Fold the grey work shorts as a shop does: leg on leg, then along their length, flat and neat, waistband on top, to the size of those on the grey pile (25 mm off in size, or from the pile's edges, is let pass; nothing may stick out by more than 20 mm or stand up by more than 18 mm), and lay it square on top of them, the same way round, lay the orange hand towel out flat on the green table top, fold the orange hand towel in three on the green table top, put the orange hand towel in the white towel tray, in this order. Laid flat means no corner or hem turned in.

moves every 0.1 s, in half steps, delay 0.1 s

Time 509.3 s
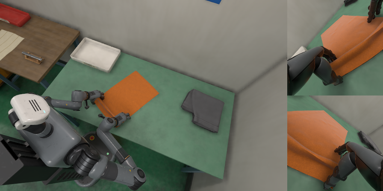C564 R477790334500600501573499568096t517487622i529605624m506607624r482607621e507746239 L431789372500600499425500434056t517489624i527417625m506416624r485422621e325764352

R500492500t500516501i499488501m500487500r501489500e477526491 L501492498t501479497i499513499m500507499e536546414
R500490500t500512500i499488500m500488500r501489500e474530489 L498490499t502471494i499517498m500510499r500503500e536536422
R501490498t500510500i499490500m500488500r501489500e475528492 L498492499t502476494i499516497m500511499r501506499e525520452
R500494500i499489500m500488500r501489500e480520495 Li499512498m500510499r501509499
R500496500500502500500t500508500i499489500m500488500r501489500e486514496 L501498503t500497500i500506499m500508499r501510500
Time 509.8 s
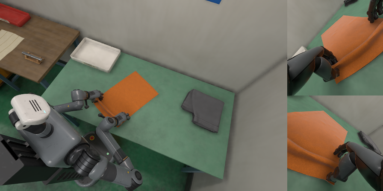C564 R477788334499600500573500568064t517508624i527588625m506589625r484590621e501752237 L431787372500600499425499434009t519459618i525436622m506429623r485427621e331772337

R498498499t500505500i500496500m500495500r501490500e487512499 L502498504t499505502i500502500m500504500r501508500
R497498498i500496500m500495500r500495500e487514499 L505498503t498507503i500500501m500502501r501506500
R497498498t500503500r500497500e487512499 L505500503t499507503i500499501r500504500
Rt500508499i500494499m500497499r500495500e487512499 L505500503t499506502r500503500
R496498500t500501500i500499500m500499500r500499500 L502500504r500503500
